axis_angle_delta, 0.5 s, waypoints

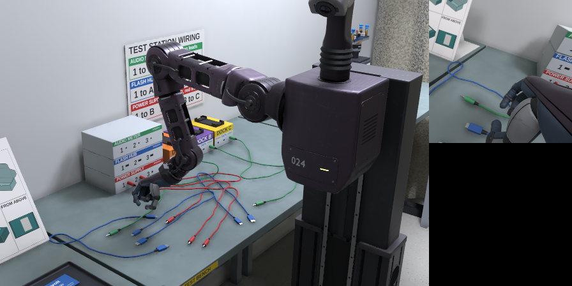R 146 -499 916, 45 0 -89, -2 -100 -1, 11, tips 14 22 90, 15 56 92, 5 36 62, -9 34 55, -18 33 50. Base. Camera 1061 496 1642, -72 -58 -37, -63 78 1

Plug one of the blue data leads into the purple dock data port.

position: 2.5 0.2 -6.9; rotation: -0.05 -0.08 1.00 5.8; gripper: 1.2; thumb: 0.0 0.0 0.0; middle: 0.0 0.0 0.0; ring: 0.0 0.0 0.0; little: 0.0 0.0 0.0
base: 0.0 0.0 0.0
